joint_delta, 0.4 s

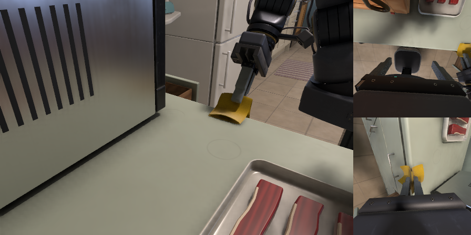R joints -7 9 -30 133 -45 -3 -72, 427 -316 905, 62 0 -79, 79 0 62, 9. L joints -42 38 -3 73 -14 82 43, 444 -45 1054, 0 0 -100, 0 -100 0, 110. Torso joints 470. Camera 901 -153 1130, -72 -48 -49, -57 82 2

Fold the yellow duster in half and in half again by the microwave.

R549492559493494525506498
